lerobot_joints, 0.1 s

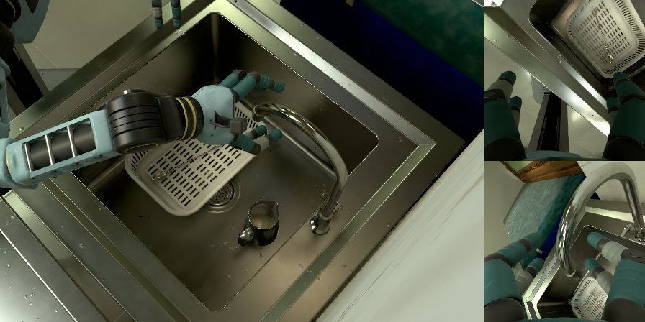R joints 109 81 -79 83 -69 60 -65, 582 -445 557, 83 35 -45, -2 -77 -64, 55, tips 19 -36 131, 19 36 131, -19 36 131, -19 -35 131. L joints 110 1 -86 80 -71 98 -9, 404 -80 402, 0 0 -100, 0 -100 0, 112, tips 19 66 131, 19 -66 131, -19 -66 131, -19 66 131. Torso joints 501. Camera 516 -862 1263, 3 42 -91, 100 -3 2
{"right_j1.pos": 109.2, "right_j2.pos": 81.2, "right_j3.pos": -78.8, "right_j4.pos": 83.5, "right_j5.pos": -69.4, "right_j6.pos": 59.9, "right_j7.pos": -64.7, "right_grip.pos": 49, "right_thumb_x.pos": 18.6, "right_thumb_y.pos": -35.8, "right_thumb_z.pos": 131.0, "right_index_x.pos": 18.6, "right_index_y.pos": 35.6, "right_index_z.pos": 131.0, "right_middle_x.pos": -18.6, "right_middle_y.pos": 35.5, "right_middle_z.pos": 130.7, "right_ring_x.pos": -18.6, "right_ring_y.pos": -35.4, "right_ring_z.pos": 130.9, "left_j1.pos": 110.2, "left_j2.pos": 1.2, "left_j3.pos": -85.7, "left_j4.pos": 79.8, "left_j5.pos": -70.8, "left_j6.pos": 97.9, "left_j7.pos": -9.2, "left_grip.pos": 100, "left_thumb_x.pos": 18.6, "left_thumb_y.pos": 66.1, "left_thumb_z.pos": 131.0, "left_index_x.pos": 18.6, "left_index_y.pos": -66.2, "left_index_z.pos": 131.0, "left_middle_x.pos": -18.6, "left_middle_y.pos": -66.2, "left_middle_z.pos": 131.0, "left_ring_x.pos": -18.6, "left_ring_y.pos": 66.2, "left_ring_z.pos": 131.0, "t1.pos": 501.1}

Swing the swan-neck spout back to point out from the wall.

{"right_j1.pos": 110.9, "right_j2.pos": 84.2, "right_j3.pos": -76.9, "right_j4.pos": 85.6, "right_j5.pos": -69.1, "right_j6.pos": 63.6, "right_j7.pos": -64.1, "right_grip.pos": 56, "right_thumb_x.pos": 18.6, "right_thumb_y.pos": -40.8, "right_thumb_z.pos": 131.1, "right_index_x.pos": 18.6, "right_index_y.pos": 40.6, "right_index_z.pos": 131.0, "right_middle_x.pos": -18.6, "right_middle_y.pos": 40.5, "right_middle_z.pos": 130.7, "right_ring_x.pos": -18.6, "right_ring_y.pos": -40.4, "right_ring_z.pos": 130.9, "left_j1.pos": 110.2, "left_j2.pos": 1.2, "left_j3.pos": -85.7, "left_j4.pos": 79.8, "left_j5.pos": -70.8, "left_j6.pos": 97.9, "left_j7.pos": -9.2, "left_grip.pos": 100, "left_thumb_x.pos": 18.6, "left_thumb_y.pos": 66.1, "left_thumb_z.pos": 131.0, "left_index_x.pos": 18.6, "left_index_y.pos": -66.2, "left_index_z.pos": 131.0, "left_middle_x.pos": -18.6, "left_middle_y.pos": -66.2, "left_middle_z.pos": 131.0, "left_ring_x.pos": -18.6, "left_ring_y.pos": 66.2, "left_ring_z.pos": 131.0, "t1.pos": 501.1}
